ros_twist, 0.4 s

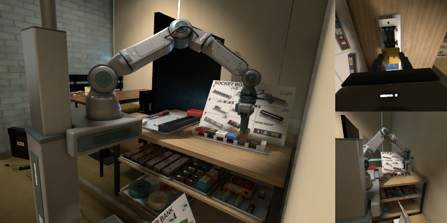R 458 -460 76, 0 -1 -100, -99 -16 0, 48. Base. Camera -367 -729 323, 74 64 -22, 66 -75 5

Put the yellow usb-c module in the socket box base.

twist: {linear: {x: -0.002, y: 0.000, z: -0.021}, angular: {x: 0.00, y: 0.00, z: 0.00}}
gripper: {position: 0.038}
cmd_vel: {linear: {x: 0.000, y: 0.000}, angular: {z: 0.000}}
